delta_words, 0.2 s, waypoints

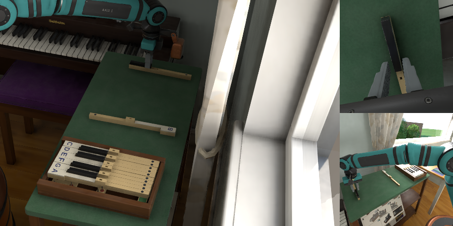R 16 1097 1580, 0 100 0, 21 0 98, 23. Camera 1137, 6 65 76, 100 -9 0

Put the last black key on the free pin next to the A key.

R down 5 tipaway 0
